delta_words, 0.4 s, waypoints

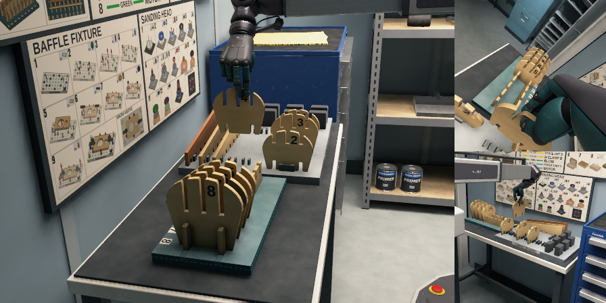R 32 291 1162, 1 100 1, -25 1 -97, 4, tips 15 38 121, 23 58 122, 6 56 123, -8 29 64, -17 31 57. Base. Camera 518, -1 36 93, 100 4 0

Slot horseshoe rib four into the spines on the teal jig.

R left 10 near 90 cw 1 tipleft 1 close 4t501518492i499494498m499488494r500500499l501500501 B500500500
